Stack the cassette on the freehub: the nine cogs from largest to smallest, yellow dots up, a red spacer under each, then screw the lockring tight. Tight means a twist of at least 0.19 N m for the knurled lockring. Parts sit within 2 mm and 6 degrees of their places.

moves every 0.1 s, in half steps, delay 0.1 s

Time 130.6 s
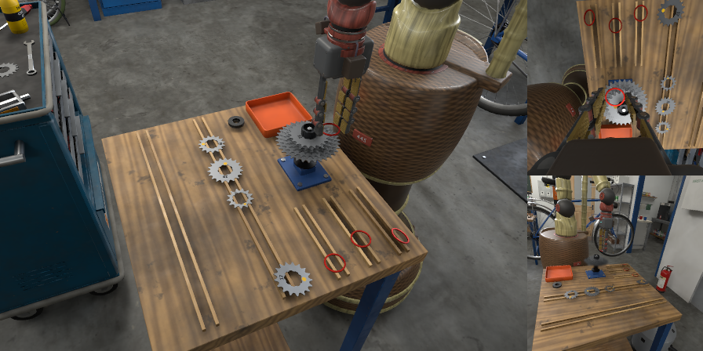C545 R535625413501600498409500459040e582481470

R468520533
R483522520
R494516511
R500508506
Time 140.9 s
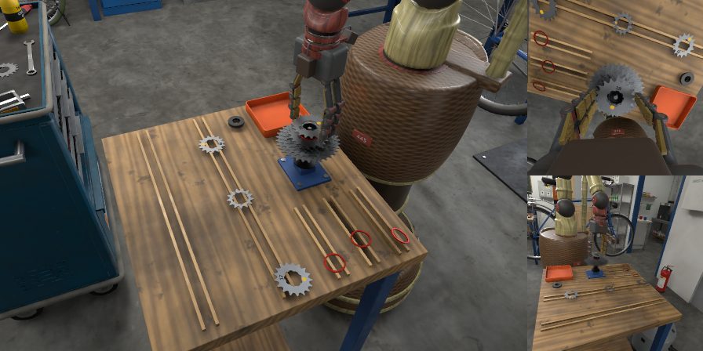C545 R528631419499600499431500572080e578483469

R500498503
hold
hold
R499498504
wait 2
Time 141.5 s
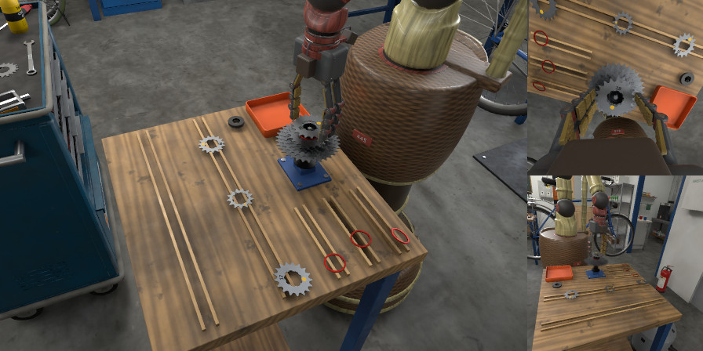C545 R527631419500600499431500572080e577483469

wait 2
R503498503
R503502503
R500504503
R500506503
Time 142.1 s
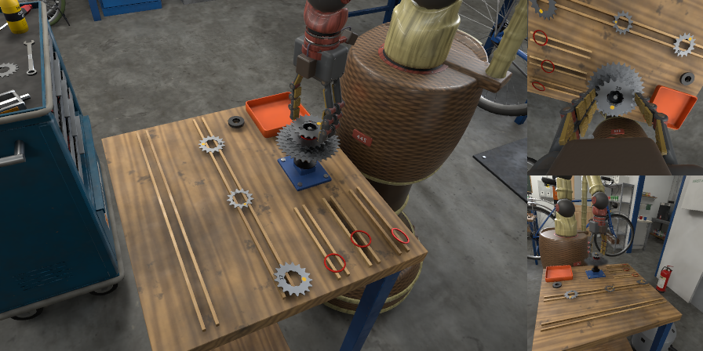C545 R528632419499600499431500572080e577483468

R500506503
R500508503
R501508501
R501506501
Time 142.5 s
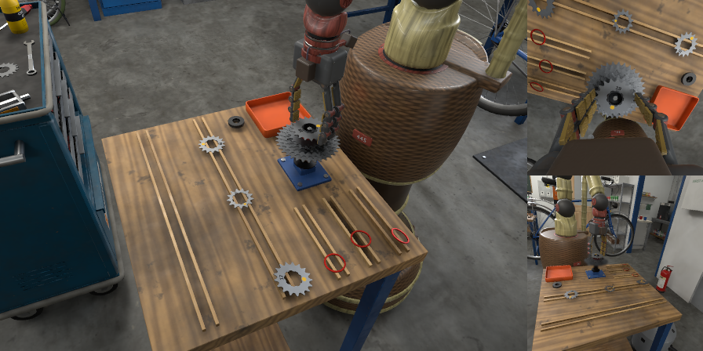C545 R528634419500600499431500572080e576484467

R501506501
R501506501
R501506501
R501504501
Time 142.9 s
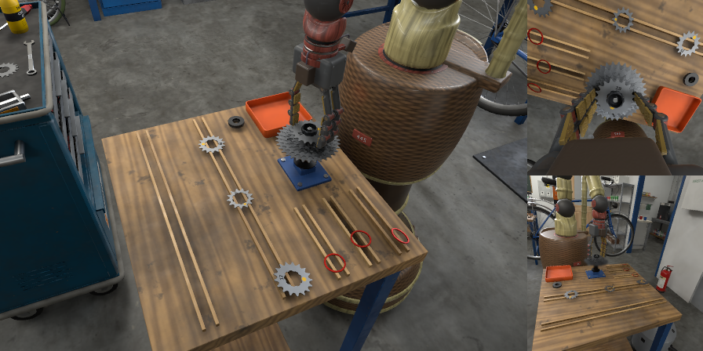C545 R528636419500600499431500572080e575485466

hold
hold
R501496501
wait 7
R501496501500500500514
R501496501500500500509
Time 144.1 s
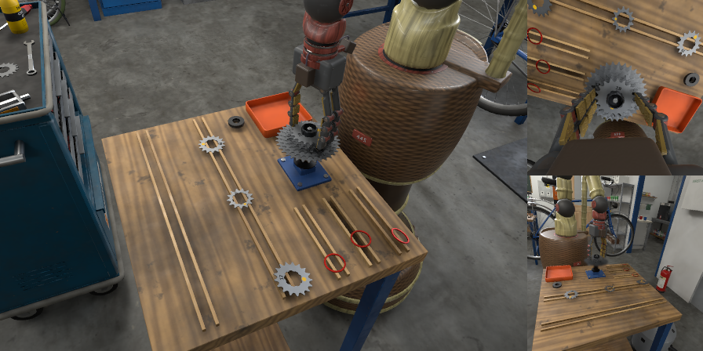C545 R528636419499600499431500572080e575485466

hold
hold
hold
R500498503
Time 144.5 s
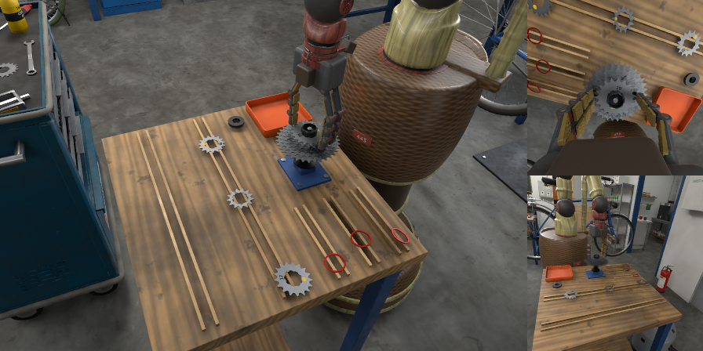C545 R528636419499600500431500572089e575485466

R500496503
R500486503
R501470501500498500500
R507450490500490500500
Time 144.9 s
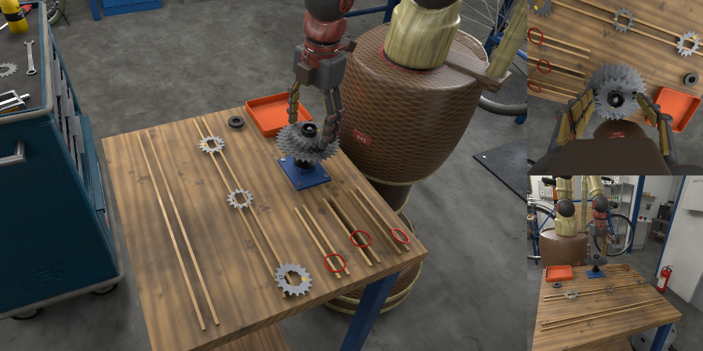C545 R528635419499600499431500572089e576485467

R515440473500482500465
R529450445500470500500
R539470420500460500500
R547496406501450499500
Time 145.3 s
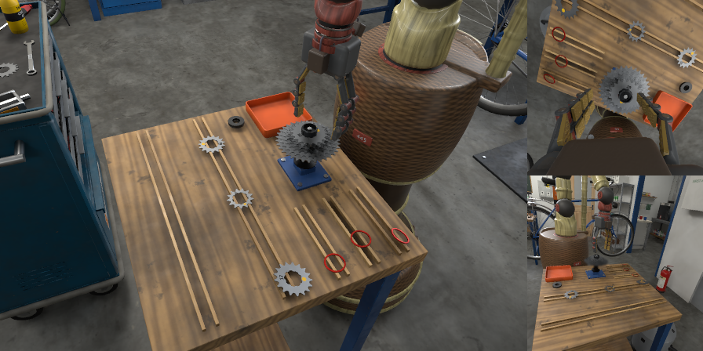C545 R532625411499600499420499560089e581482469

R547512403499444499500
R547526409499440499500
R546532416499438499500
R544542417497438497500
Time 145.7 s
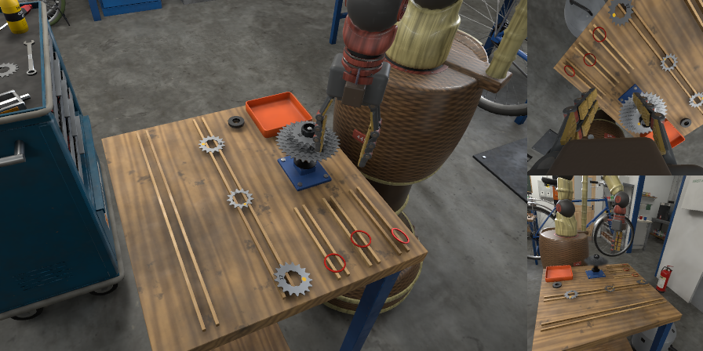C545 R541628392499600501403499525069e580485458

R542552420497440497500
R536562426499444499500
R532568436497448500500
R526570453496456499500
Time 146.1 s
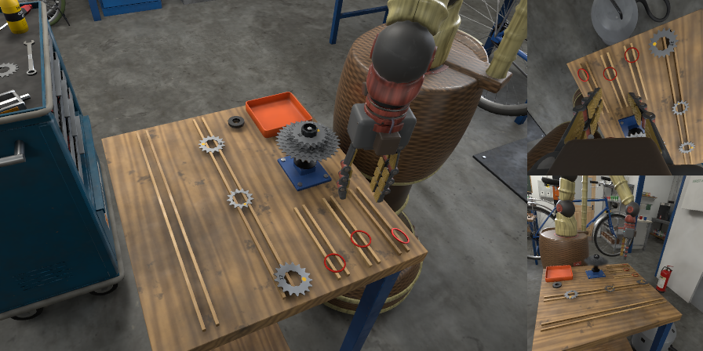C545 R549639375500600501401500484054e579492443

R518566470496466499500
R510556484497478500500
R504546493497484500500
R503532500499490499500
